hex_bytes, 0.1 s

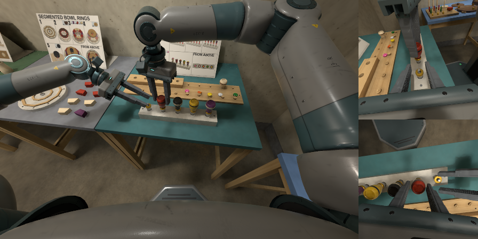R -76 365 377, 0 100 0, -92 0 40, 50. L -151 378 387, 84 53 -11, -13 0 -99, 42. Base. Camera 470, 0 80 59, 100 0 0

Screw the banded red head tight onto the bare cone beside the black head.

8008008007FE7FF5549C1800800800800800800ABE800800800
